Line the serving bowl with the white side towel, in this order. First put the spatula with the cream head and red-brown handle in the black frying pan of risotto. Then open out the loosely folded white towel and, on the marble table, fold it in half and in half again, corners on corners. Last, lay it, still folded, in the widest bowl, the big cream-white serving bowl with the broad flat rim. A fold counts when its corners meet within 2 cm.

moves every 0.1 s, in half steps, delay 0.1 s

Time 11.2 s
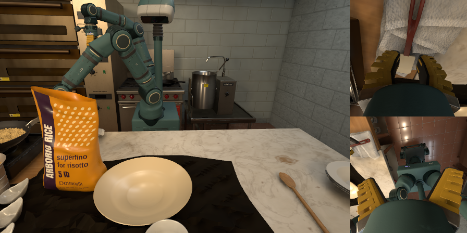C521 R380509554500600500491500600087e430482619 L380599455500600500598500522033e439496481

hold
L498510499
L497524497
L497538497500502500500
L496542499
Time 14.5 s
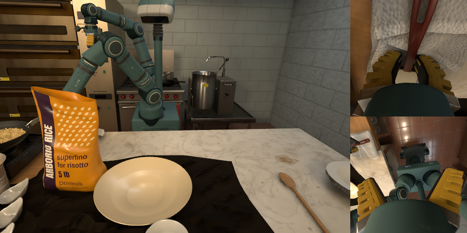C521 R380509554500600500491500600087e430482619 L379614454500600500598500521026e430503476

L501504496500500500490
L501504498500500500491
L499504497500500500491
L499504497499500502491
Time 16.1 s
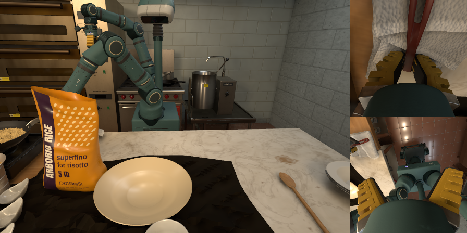C521 R380509554500600500491500600087e430482619 L380611453500600500598499521014e432502477

L513442484
L514426480
L518416475
L519410473500500500500
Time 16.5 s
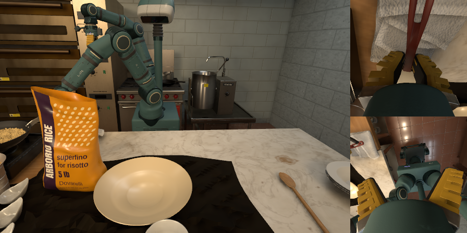C521 R380509554500600500491500600087e430482619 L383596449500600500598500521014e441496480

L511408472
L501408475
L483416478500500500500
L465424480499500502500
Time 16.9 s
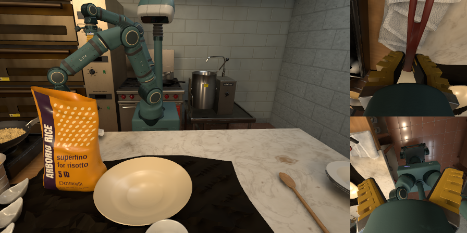C521 R380509554500600500491500600087e430482619 L383576443499600500598501521014e448492484

L447442477498500506500
L430460475498500510500
L418482474497500514500
L408498471495500517500
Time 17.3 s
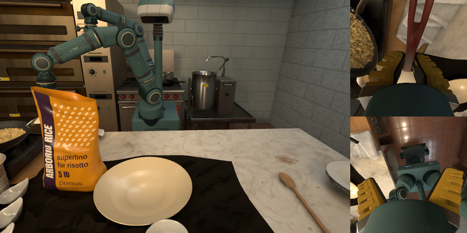C521 R380509554500600500491500600087e430482619 L369567438493600499598507521014e441495482

L405506469495500517500
L404512467495500517500
L404518467496500516500
L407522468497500512500
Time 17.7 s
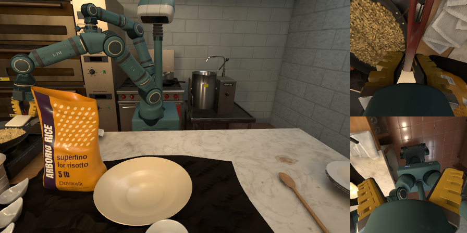C521 R380509554500600500491500600087e430482619 L348569430481598496596519520014e427505476

L412528468497500507500
L417534470
L430538475
L447540481
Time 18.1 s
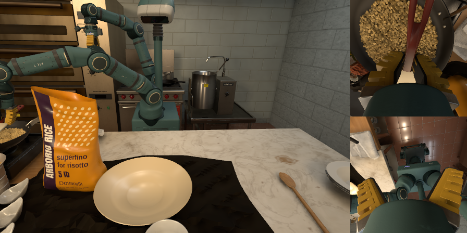C521 R380509554500600500491500600087e430482619 L330576424479598495595522520014e411522472

L466540487
L485534494
L494524498
L498516499
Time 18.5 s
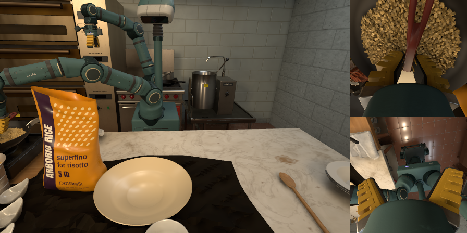C521 R380509554500600500491500600087e430482619 L325584422478597495595522520014e406530471

L500508500
hold
hold
hold
L500500500
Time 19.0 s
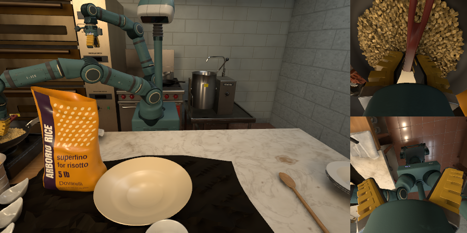C521 R380509554500600500491500600087e430482619 L325584422478597495595522520014e406530471

L500504500
L501510498
L501512498
L500512500
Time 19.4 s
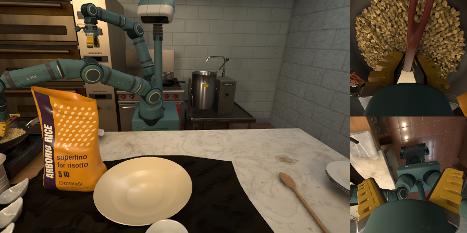C521 R380509554500600500491500600087e430482619 L325586422478597495595522520014e406530471

L499510502
L500500500
hold
hold
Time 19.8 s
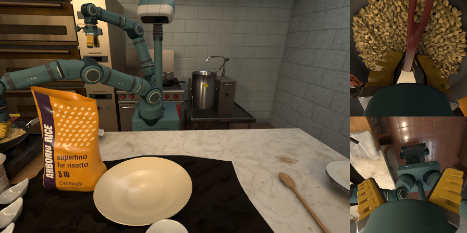C521 R380509554500600500491500600087e430482619 L325587422478597495595522520014e406530471

hold
hold
hold
hold
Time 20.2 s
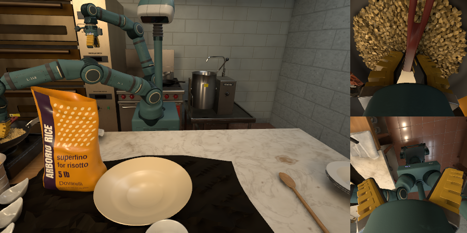C521 R380509554500600500491500600087e430482619 L325587422478597495595522520014e406530471

L500500500500500500527
hold
hold
hold
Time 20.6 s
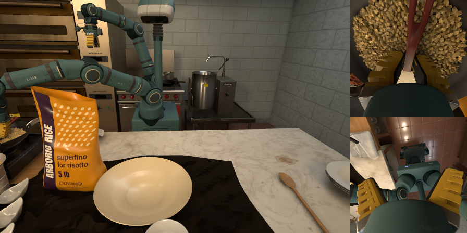C521 R380509554500600500491500600087e430482619 L325587422478597495595522520015e406530471

hold
hold
hold
hold
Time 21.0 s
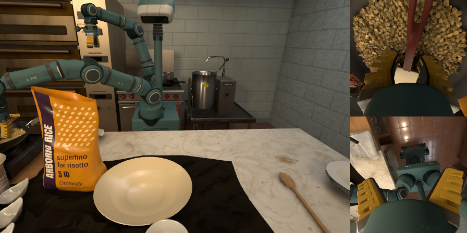C521 R380509554500600500491500600087e430482619 L325587422478597495595522520037e406530471

L500498500
L500496500
L502490501
L506478502
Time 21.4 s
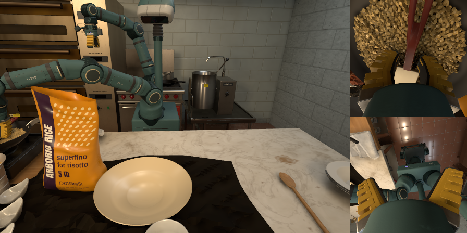C521 R380509554500600500491500600087e430482619 L325586422478597495595522520037e406530471

L511462504
L519448507
L528440511501500498500
L543444517502504494500
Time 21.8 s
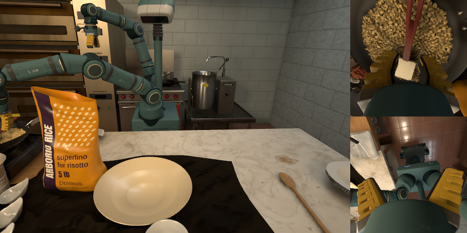C521 R380509554500600500491500600087e430482619 L329575424478598495595522520037e410523472

L559456525502506490500
L576470532502508484500
L588482539503510482500
L592494538505510483500
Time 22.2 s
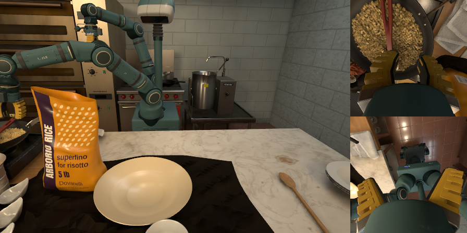C521 R380509554500600500491500600087e430482619 L345568431488599497598512515037e422508476

L594506535505508483500
L592520529502506484500
L584536522502506490500
L571556515502504494500
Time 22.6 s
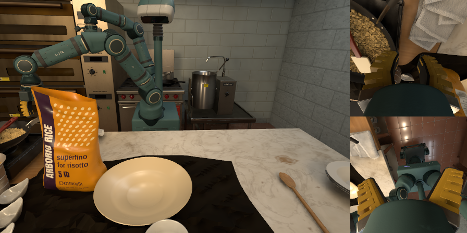C521 R380509554500600500491500600087e430482619 L365572437498600499600502509037e435499479

L557568507
L540570503
L525560501
L510544502
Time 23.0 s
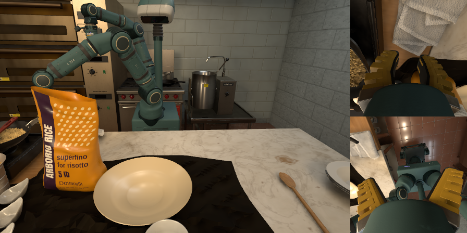C521 R380509554500600500491500600087e430482619 L374588439499600500600501509037e438498478

L502528501
L500514500
hold
L500500500
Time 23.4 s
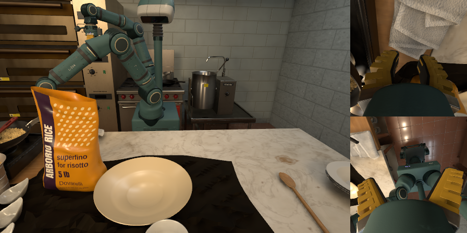C521 R380509554500600500491500600087e430482619 L374590439499600500600501509037e437499477

hold
hold
hold
L500516504501500498514
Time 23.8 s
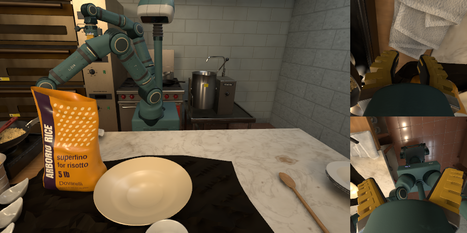C521 R380509554500600500491500600087e430482619 L374591439499600500600501509037e437499477

L503536508
L506556513
L508570518
L508572518
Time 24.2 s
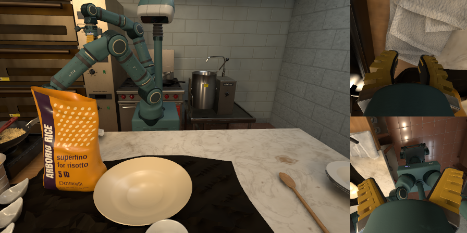C521 R380509554500600500491500600087e430482619 L375602442500600500600500509052e434502475

L506564513
L503550508
L503536503
L502524501
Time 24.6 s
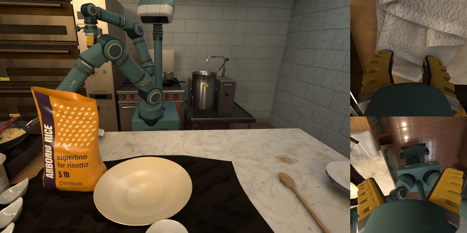C521 R380509554500600500491500600087e430482619 L376614443500600500600500509052e430506473

L500516500500500500481
L500508500
L501504498500500500490
L501504496500500500490
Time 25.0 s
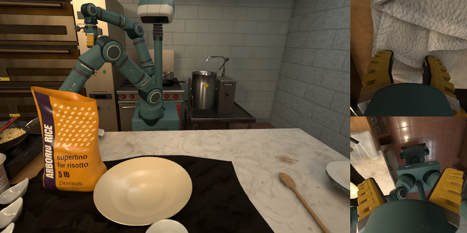C521 R380509554500600500491500600087e430482619 L376615443500600500600500509050e429507472

L500506496500500500490
L499506497500500500490
L501506498500500500490
L501506496500500500490
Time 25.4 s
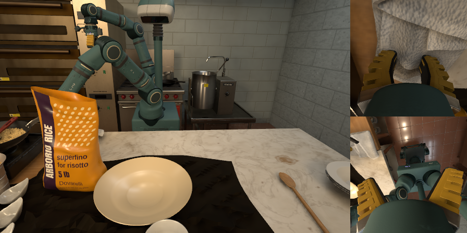C521 R380509554500600500491500600087e430482619 L376615443500600500600500509037e429507472

L501506498500500500490
L500506500500500500490
L500506500500500500490
L500506500500500500490
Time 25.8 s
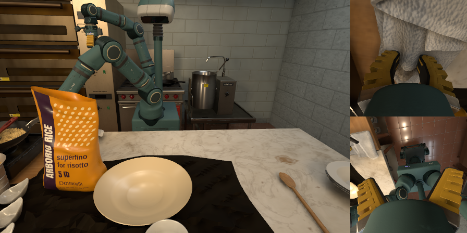C521 R380509554500600500491500600087e430482619 L376615443500600500600500509032e429507472

L500506500500500500490
L500506500500500500490
L500506500501500498490
L500506500500500500490
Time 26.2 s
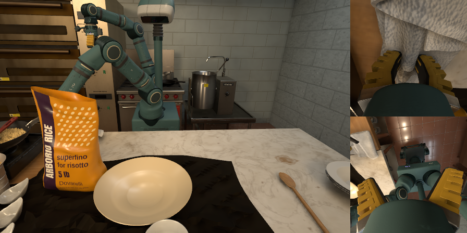C521 R380509554500600500491500600087e430482619 L376615443500600500600500509028e429507472

hold
hold
L500506500501502498490
L500506500501502498490
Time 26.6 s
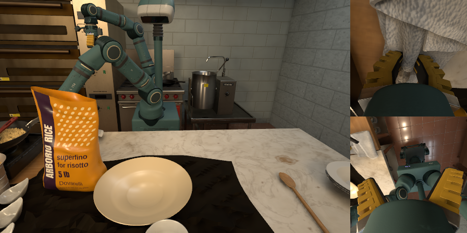C521 R380509554500600500491500600087e430482619 L376615443501600500600499509021e429507472

L500506500500500500490
hold
L500506500500500500493
L500506500500500500493
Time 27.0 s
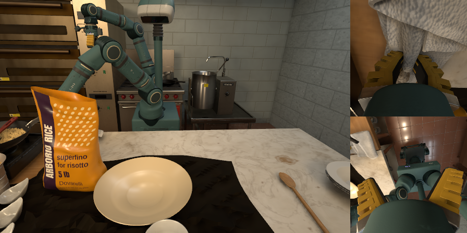C521 R380509554500600500491500600087e430482619 L376615443500600500600500509012e429507472

L500506500500500500495
L502496501500500500495
L506482502
L511458504
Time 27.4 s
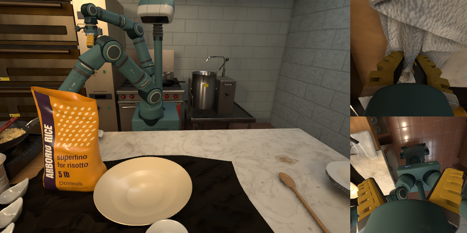C521 R380509554500600500491500600087e430482619 L377613443501600500600499509010e430506473

L517432507
L524418509500498500500
L530416512500494500500
L537412510500486500500
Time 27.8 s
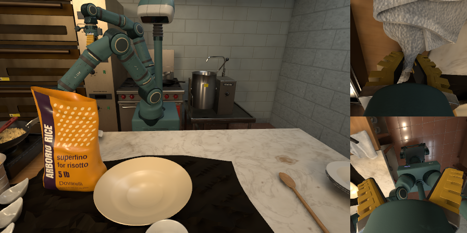C521 R380509554500600500491500600087e430482619 L383595445500600499599500513010e440497479

L545410511501478498500
L551408513503474499500
L555408513503472499500
L555410513501470498500
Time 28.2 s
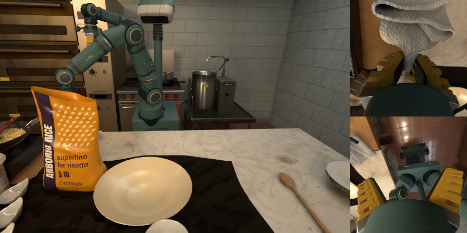C521 R380509554500600500491500600087e430482619 L394575448500600500595500531010e455488488

L555408513500470500500
L558408512500470500500
L558410510501468498500
L555416507501466498500
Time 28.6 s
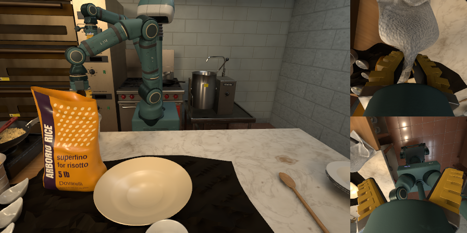C521 R380509554500600500491500600087e430482619 L405557451500600499587500549010e470483499

L554420506503464499500
L554424504503464499500
L555422502500462500500
L554422504500462500500
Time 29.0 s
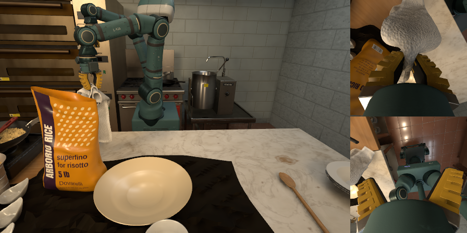C521 R380509554500600500491500600087e430482619 L419538452500600500568501573010e481482507

L554422504501462498500
L552424503501462498500
L554424504501462498500
L558432505500464500500
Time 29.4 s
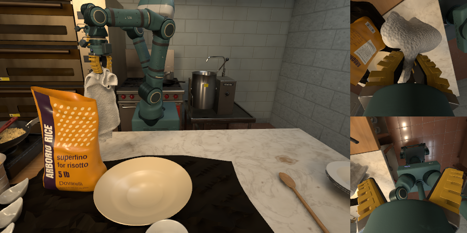C521 R380509554500600500491500600087e430482619 L430523453500600500548500588010e487482514

L562444505500464500500e514498536
L566464507500464500500
L572484509501462498500
L576496508501464498500
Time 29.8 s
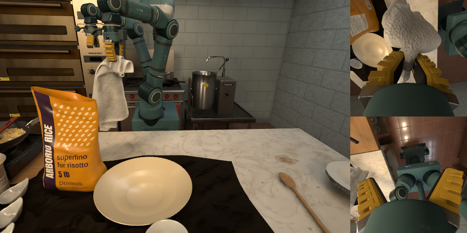C521 R380509554500600500491500600087e430482619 L444514455500600500522500597010e492482523

L582502511500462500500
L582504511500462500500
L579504512500464500500
L580504510501464498500e505504543
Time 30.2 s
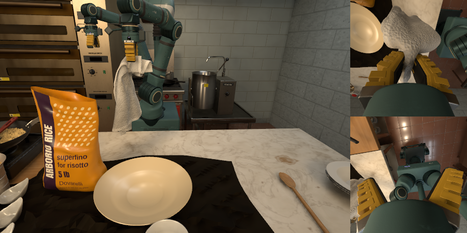C521 R380509554500600500491500600087e430482619 L462515457500600500494500600010e496484533

L580504510501464498500e499504540
L580502510500462500500e499504536
L578502509500464500500
L579504507500464500500
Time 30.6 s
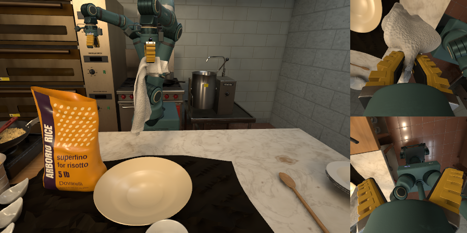C521 R380509554500600500491500600087e430482619 L482516460500600500465500594010e496485540

L576504504501462498500
L577504502499462497500
L577504502498464499500
L577504502500464500500
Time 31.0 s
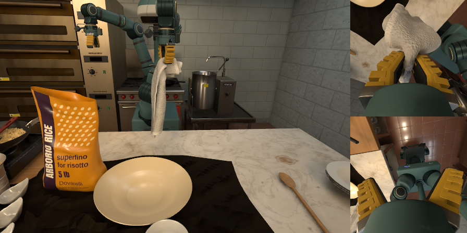C521 R380509554500600500491500600087e430482619 L497517460500600500443500582010e496485543

L575502501501462498500
L577504500501462498500
L573504501500466500500
L549502500498476499500e488494491
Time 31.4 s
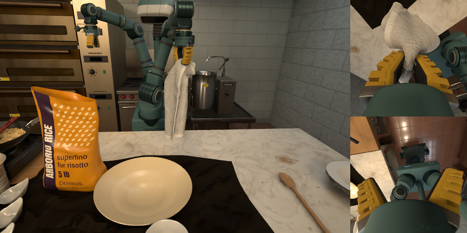C521 R380509554500600500491500600087e430482619 L514518461500600501423499563010e494484541

L517500500
hold
hold
L505500498500496500500
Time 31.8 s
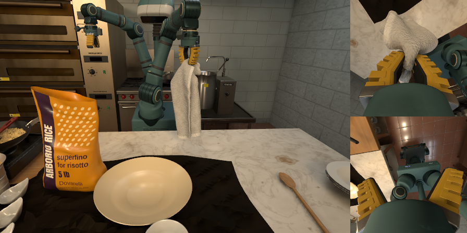C521 R380509554500600500491500600087e430482619 L516518461501600500420501560010e493483541

L529502488500484500500
L551504473497472501500
L553508448493468502500
L547510424489468500500
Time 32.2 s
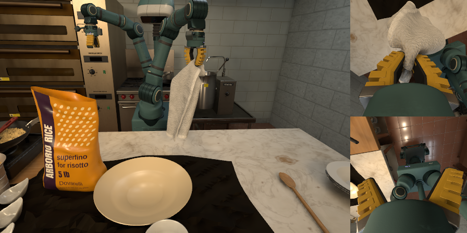C521 R380509554500600500491500600087e430482619 L526519453499600497410501543010e493482533

L540510408487470499500
L537510401486470499500
L533510410488474497500
L529510419487476499500
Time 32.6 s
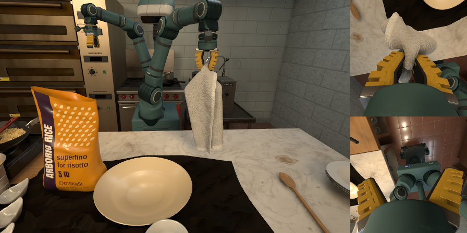C521 R380509554500600500491500600087e430482619 L533521435501599490403504526010e491483513

L527508427487478499500
L523504436490482498500
L521502440490484498500
L521506440492482499500e552528471
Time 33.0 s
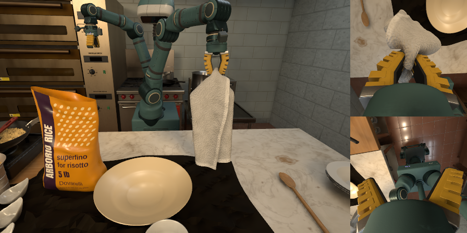C521 R380509554500600500491500600087e430482619 L539523419504598482401506510010e494488500

L524514434491480501500e572542470
L527522425491478501500e568550458
L521536435493480502500e543544457
L512550453497484501500e526532467
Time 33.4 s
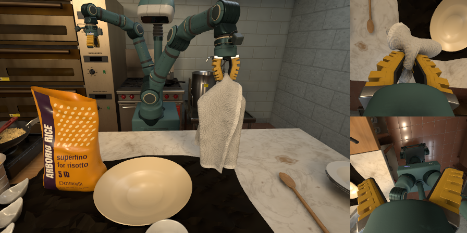C521 R380509554500600500491500600087e430482619 L544529405506598479400505495010e507497492

L505560483504490501500e513514488
L502564507506494502500e507500505
L498568527507496503500e501490520
L496570543511498504500e496484526
